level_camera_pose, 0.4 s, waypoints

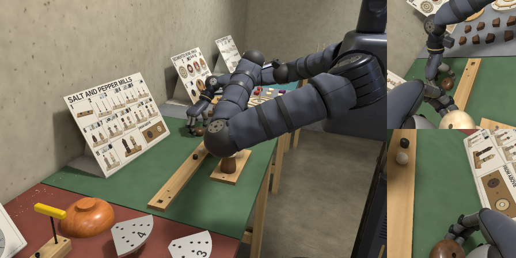R 31 558 1286, 5 100 -7, -78 0 -62, 46, tips 15 15 124, 24 76 125, 6 76 125, -10 42 56, -22 42 51. L 171 376 1068, 8 100 4, 40 0 -92, 45, tips 16 -15 124, 24 -75 125, 7 -74 125, -10 -43 56, -22 -42 51. Base. Camera 579, 1 39 92, 100 -2 0
R508640571505600493422500438046t500500500i500500500m500500500r500500500l500500500 L543594517508600504540500408045t500500500i500500500m500500500r500500500l500500500 B500500500

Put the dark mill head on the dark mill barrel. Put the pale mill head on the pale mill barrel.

R508640571505600493422500438031t501509499i499496500m500495499r500500501l501500500 L542601517508600504540500408030t500491499i500504500m500505499l501501501
